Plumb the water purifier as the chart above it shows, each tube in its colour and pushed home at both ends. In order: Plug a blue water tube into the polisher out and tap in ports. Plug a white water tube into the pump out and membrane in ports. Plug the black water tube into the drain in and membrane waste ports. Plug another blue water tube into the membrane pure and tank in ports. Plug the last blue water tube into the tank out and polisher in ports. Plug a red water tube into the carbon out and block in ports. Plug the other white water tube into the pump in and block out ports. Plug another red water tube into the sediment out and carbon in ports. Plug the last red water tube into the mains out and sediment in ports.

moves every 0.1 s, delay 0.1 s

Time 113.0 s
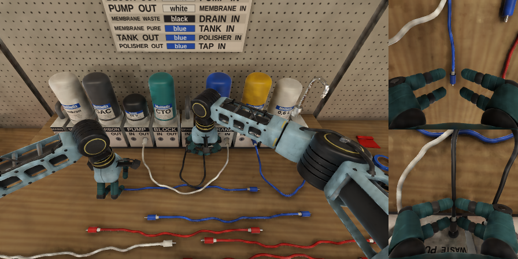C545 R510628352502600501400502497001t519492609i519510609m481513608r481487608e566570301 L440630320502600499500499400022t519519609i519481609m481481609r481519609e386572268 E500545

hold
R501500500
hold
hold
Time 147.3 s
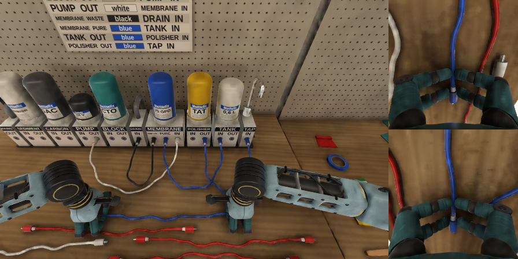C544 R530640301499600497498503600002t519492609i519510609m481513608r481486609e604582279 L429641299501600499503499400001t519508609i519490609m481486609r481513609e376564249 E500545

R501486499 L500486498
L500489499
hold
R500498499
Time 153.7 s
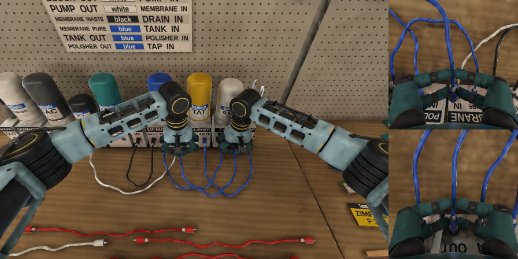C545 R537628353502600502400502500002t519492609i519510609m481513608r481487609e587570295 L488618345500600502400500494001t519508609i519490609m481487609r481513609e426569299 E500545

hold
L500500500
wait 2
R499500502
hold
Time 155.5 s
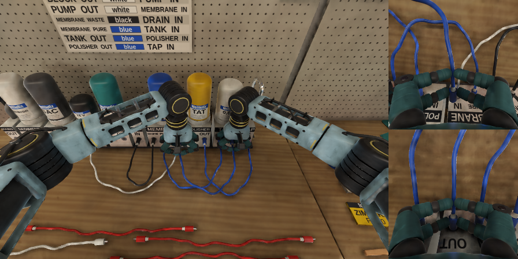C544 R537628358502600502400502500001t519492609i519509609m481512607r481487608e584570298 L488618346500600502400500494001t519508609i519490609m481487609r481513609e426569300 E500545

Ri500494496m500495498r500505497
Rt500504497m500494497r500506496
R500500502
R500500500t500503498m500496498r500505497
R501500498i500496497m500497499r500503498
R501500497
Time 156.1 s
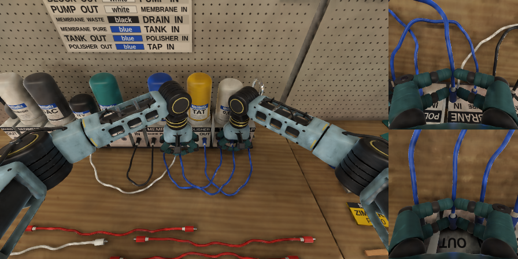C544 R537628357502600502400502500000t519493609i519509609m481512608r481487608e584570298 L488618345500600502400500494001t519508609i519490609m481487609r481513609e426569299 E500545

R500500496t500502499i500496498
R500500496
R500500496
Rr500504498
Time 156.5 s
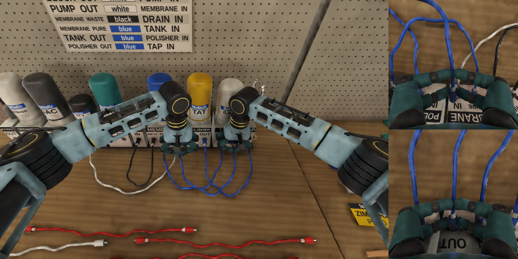C545 R537628356502600502400502500001t519492609i519509609m481512608r481487608e585570296 L488618345500600501400500494001t519508609i519490609m481487609r481513609e426569298 E500545

Ri500496497
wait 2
Ri500497498m500498499r500503499
R501500498t500497500i500501499m500501500r500500499
Rt500493500i500506500m500504501r500497501
Rt500491500i500507500m500505501r500496501
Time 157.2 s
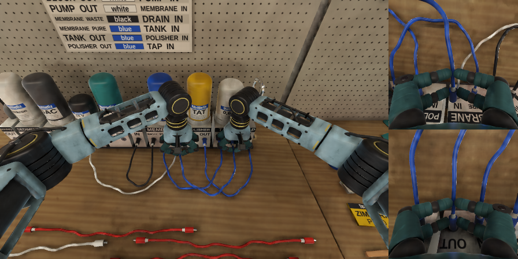C545 R537628356502600502400502500003t519491609i519510609m481513608r481487608e585570296 L488618345500600502400500494001t519508609i519490609m481487609r481513609e426569298 E500545

Ri500507500
Ri500504500m500503501
Rt500499500
hold
R499495499t500499500i500502500m500501500r500498500
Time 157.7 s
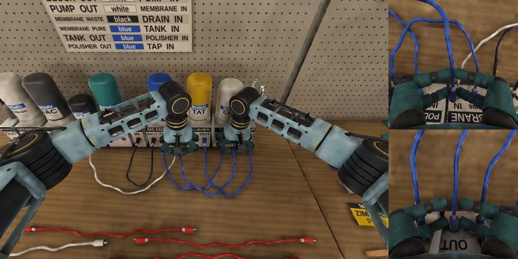C545 R537628356502600502400502500018t519483609i519517609m481517609r481483609e585570296 L488618345500600502400500494001t519508609i519490609m481487609r481513609e426569298 E500545

R499487499499500500500m500501500
R500478497t500498500m500502500 L500499499
R502471493498502500500 L501499499499500501500
R506469484498505499500 L502499499
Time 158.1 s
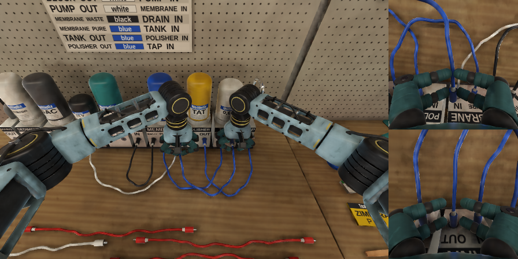C545 R537625356502600501400502500020t519482609i519518609m481518609r481482609e585569296 L488618345500600502400500494001t519508609i519490609m481487609r481513609e426569298 E500545

R510470472498510500500 L504499498
R513476463498514500500 L505499498500501500500
R515483461498517500500 L507499497
R514490464498518500500 L507499498
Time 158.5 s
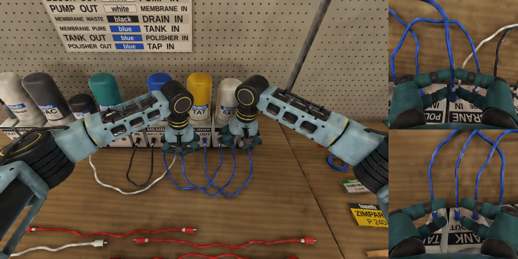C545 R539616349502600500400502508022t519481609i519519609m481519609r481481609e591566294 L489618345499600501400499494001t519508609i519490609m481487609r481513609e427568299 E500545

R511496468498519500500 L507500499
R509500471498519500500 L506500500
R508502473499520500500 L506501500500501500500
R508502475499521500500e515500488 L506501500501502500500
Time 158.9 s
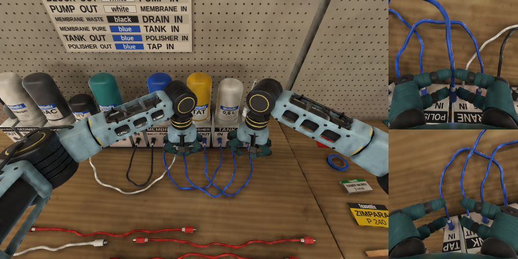C545 R543614338501600498404502528022t519481609i519519609m481519609r481481609e599567289 L491618345499600501400499495001t519508609i519490609m481487609r481513609e429568299 E500545

R508502476499522500500 L506501500
R508502477499522500500 L506501501501502500500
R508503478499522500500 L506501501500502500500
R508502479499522499500 L506501501500502499500
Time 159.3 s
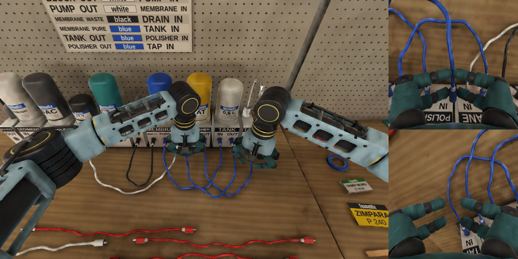C545 R545614330501600498413502550022t519481609i519519609m481519609r481481609e605567285 L493618345499600501400499497001t519508609i519490609m481487609r481513609e431568300 E500545

R507502479500522499500 L506502501500502499500
R506502479500522500500 L505502501500502500500
R505502478500521500500 L504503501
R505502477499521500500 L504503501500501500500
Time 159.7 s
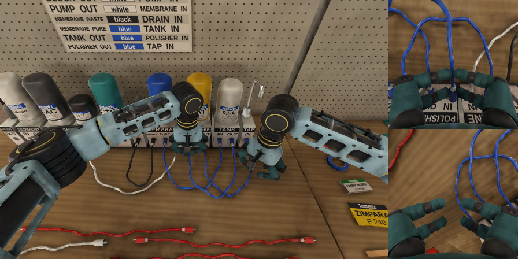C545 R548615324501600498428502570022t519481609i519519609m481519609r481481609e609568281 L495619346499600501400499499001t519508609i519490609m481487609r481513609e433569300 E500545

R505503477499521500500 L503504502
R504505478499521500500m500499500 L503505502
R504506478500521500500 L503507503501501500500
R503507478500521500500 L504508503
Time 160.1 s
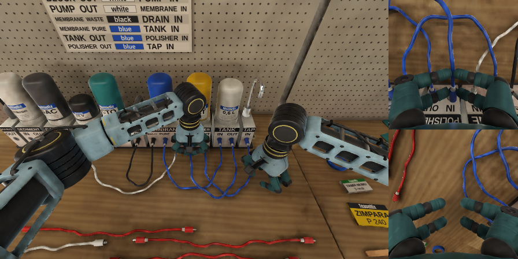C545 R549616317500600497446502584022t519481609i519519609m481519609r481481609e612568276 L496620347499600501400499500001t519508609i519490609m481487609r481513609e435569300 E500545

R504507478500521500500 L503509504
R503509478500521500500 L502510504500501500500
R503511478499521500500 L501510504
R502515479499521500500 L501510504
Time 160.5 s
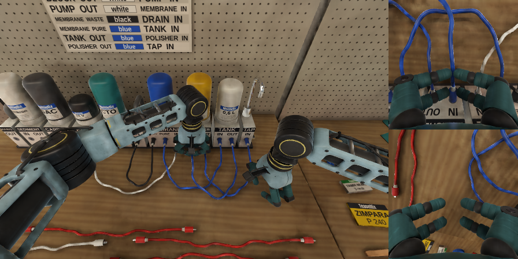C544 R550619310499600498468502595022t519481609i519519609m481518609r481481609e615569272 L498623349499600501400499501001t519508609i519490609m481487609r481513609e437570300 E500545

R501520480499521500500 L500510505
R501522482500519499500 L499510505
R500522485500515500500 L499508505
R500516490500511500500 L499506503
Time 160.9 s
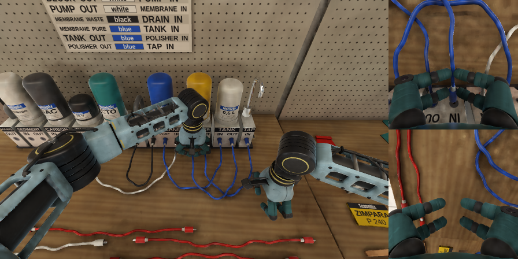C544 R550625304499600497490503599022t519481609i519519609m481518609r481481609e617570268 L498627350499600501400499501001t519508609i519490609m481487609r481513609e439571300 E500545

R499509494
hold
hold
hold
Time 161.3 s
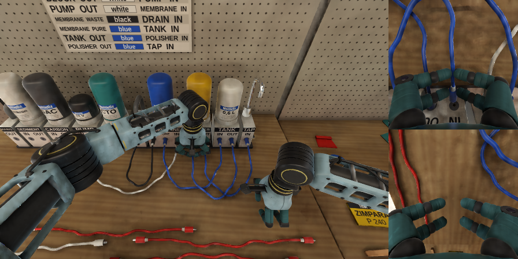C544 R550629302498600497500503600022t519481609i519519609m481518609r481481609e618571266 L498629351499600501400499501001t519508609i519490609m481487609r481513609e440571300 E500545

hold
hold
hold
L498499499
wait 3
L499501500
L499502501
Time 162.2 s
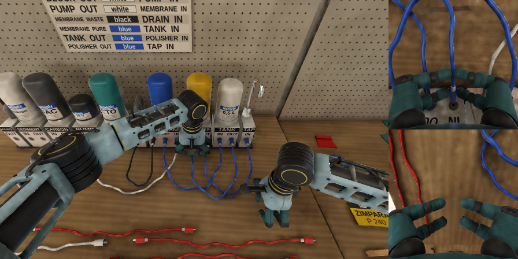C544 R550629302498600497500503600022t519481609i519519609m481518609r481481609e618571266 L498629351499600501400499501001t519508609i519490609m481487609r481513609e440571300 E500545

L499502502
L498501503
L498500505
L498499505
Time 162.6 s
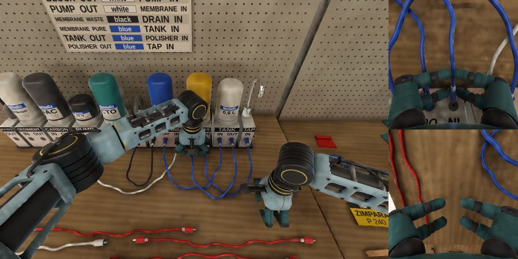C544 R550629302498600497500503600022t519481609i519519609m481518609r481481609e618571266 L498629352499600501400499501001t519508609i519490609m481487609r481513609e441571300 E500545

L499498505
L499498504
hold
hold
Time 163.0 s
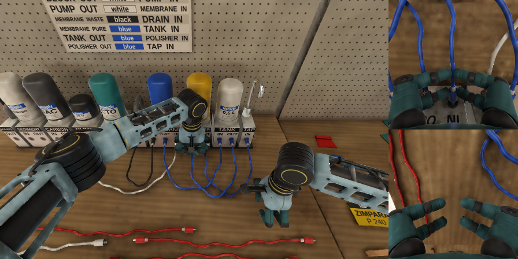C544 R550629302498600497500503600022t519481609i519519609m481518609r481481609e618571266 L497629354499600501400499501001t519508609i519490609m481487609r481513609e442571300 E500545

hold
hold
R499500500 L499500501
L499500502
L499500503
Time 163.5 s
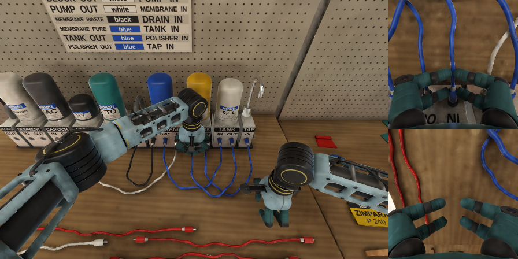C544 R550629302498600497500503600022t519481609i519519609m481518609r481481609e618571267 L498629355499600501400499501001t519508609i519490609m481487608r481513609e442571300 E500545

L499500504
L500500505
L500500506
L499500507
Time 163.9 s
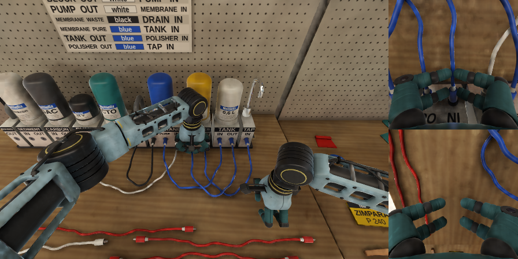C544 R550629303498600497500503600022t519481609i519519609m481518609r481481609e618571267 L498629356499600501400499501001t519508609i519490609m481487608r481513608e443570301 E500545

L499500507
L498500508
L498500508
hold
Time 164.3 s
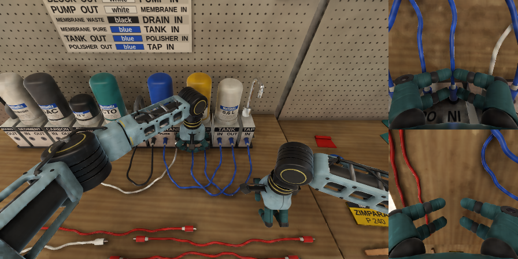C544 R550629303498600497500503600022t519481609i519519609m481518609r481481609e618571267 L498629358499600501400499501001t519507609i519490609m481487608r481512608e446570301 E500545

hold
hold
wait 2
L498500501
L498500499
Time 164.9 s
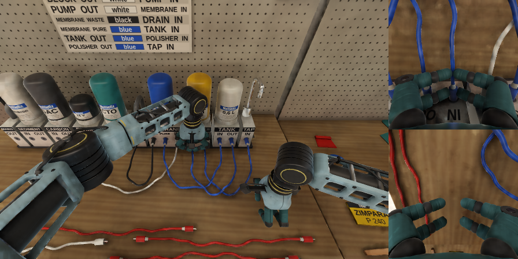C544 R550629303498600497500503600022t519481609i519519609m481518609r481481609e618571267 L498629358499600501400499501001t519507609i519491609m481487608r481512608e446570301 E500545

L498500497
L498500496
L498500495
L498500494
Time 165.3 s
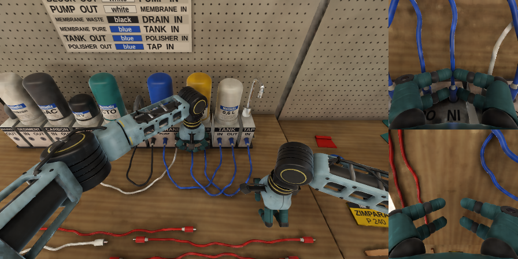C544 R550629303498600497500503600022t519481609i519519609m481518609r481481609e618571267 L498629357499600502400499501001t519507609i519491609m481487608r481512608e445570301 E500545

hold
hold
hold
hold
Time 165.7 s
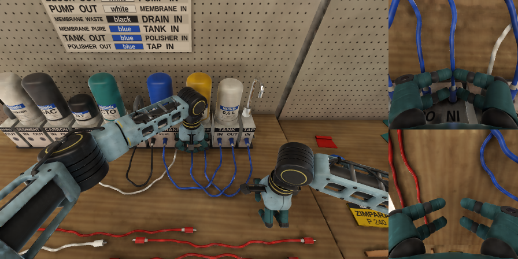C545 R550629302498600497500503600022t519481609i519519609m481518609r481481609e618571266 L497629356499600501400499501001t519507609i519491609m481487608r481512608e443570300 E500545

L499500497t500499499i500503498
L499499498t500503500i500499499m500500499r500501500
Lt500508500i500494500m500497501r500504501
Lt500508500i500493500m500496501r500505501
R499499499 L499500499t500507500
Lt500503500
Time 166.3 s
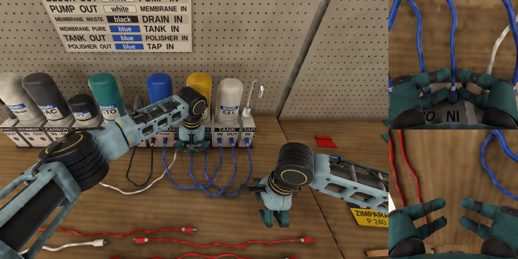C544 R550629302498600497500503600022t519481609i519519609m481518609r481481609e618571266 L497629356499600501400499501011t519514609i519487609m481485608r481515609e444570300 E500545

hold
hold
L499492499t500502500i500498500m500498500r500501500
L499483498500499499500r500502500
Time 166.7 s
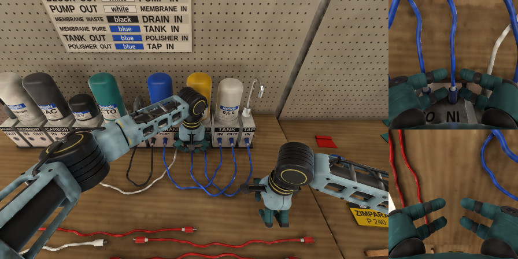C545 R550629302498600497500503600022t519481609i519519609m481518609r481481609e618571266 L497629356499600501400499501017t519517609i519483609m481483609r481517609e444570300 E500545

L499473494500497499500t500502500i500498500m500498500
L500468488500493499500
L500469478499488500500e484491502
Re500498503 L499473468498483500500
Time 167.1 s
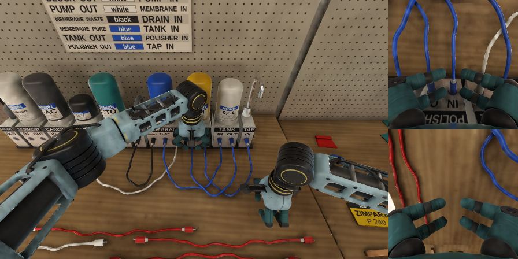C545 R550629302498600497500503600022t519481609i519519609m481518609r481481609e618571266 L498621355500600501400500497021t519519609i519481609m481481609r481519609e440568301 E500545

L498482465497480500500
L496489466498478500500
L493495470498478500500
L489498473499478500500
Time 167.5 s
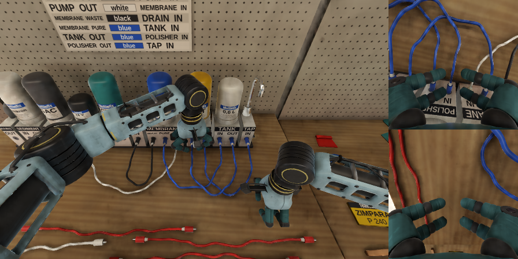C544 R550628302498600497500503600022t519481609i519519609m481518609r481481609e618570267 L498615346500600500402500479021t519519609i519481609m481481609r481519609e435567301 E500545

L486500475499479500500
L483501476499479500500
L480502478499479500500
L478502480499479500500
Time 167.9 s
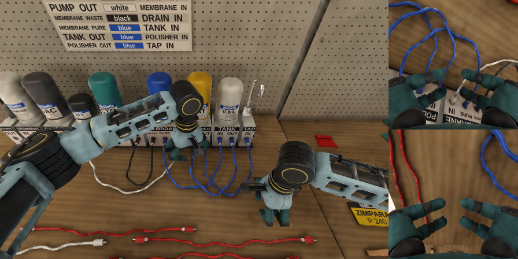C544 R550628302498600497500503600022t519481609i519519609m481518609r481481609e618570267 L494614337500600500410500456021t519519609i519481609m481481609r481519609e428570299 E500545

L475502482499479500500
L474502484499479500500e474504490
L473503484499479500500
L472503484499479500500
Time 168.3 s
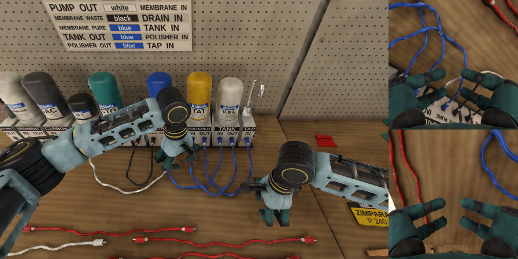C544 R550628302498600497500503600022t519481609i519519609m481518609r481481609e618570267 L487615331501600499423500437021t519519609i519481609m481481609r481519609e420572296 E500545

L471504483499479500500
L471503483500479500500
L472504481500480500500
L472504480500480500500
